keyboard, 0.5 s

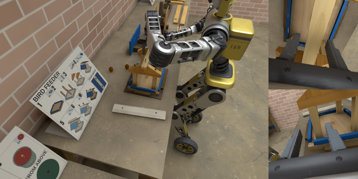R 200 685 1016, -28 1 -96, -96 0 28, 48. L 85 576 850, 0 100 0, 96 0 -28, 52. Base. Camera 794, 0 72 69, 100 0 0

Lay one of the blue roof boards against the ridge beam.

R> a10 r12 w28 i6 l2 x8 L> d1 r26 i1 q1 l1
